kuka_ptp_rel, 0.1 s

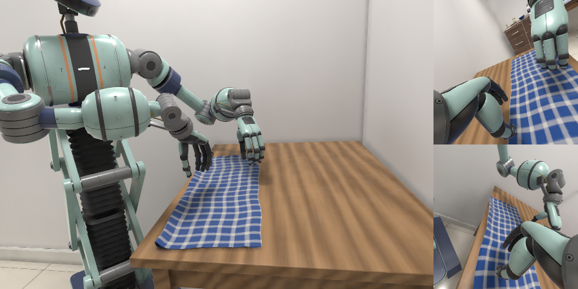R joints 72 -1 -86 76 96 -62 -46, 423 193 832, 1 -1 -100, -44 90 -1, 39, tips 15 20 124, 21 74 126, 4 74 125, -12 74 121. L joints -11 48 15 121 59 -69 -4, 441 380 826, 4 -6 -100, -94 32 -6, 54, tips 15 -12 124, 21 -81 126, 4 -81 125, -12 -81 122. Torso joints 361. Camera 1162 -198 1117, -81 52 -25, 56 83 -8

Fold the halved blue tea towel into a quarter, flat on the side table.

R: PTP_REL {A1 -0.88, A2 -1.62, A3 -0.23, A4 -1.34, A5 0.56, A6 -1.23, A7 -3.47}
R: GRIP(39.7)
L: PTP_REL {A1 2.68, A2 0.68, A3 -2.99, A4 -1.81, A5 1.45, A6 0.10, A7 -2.99}
L: GRIP(53.6)
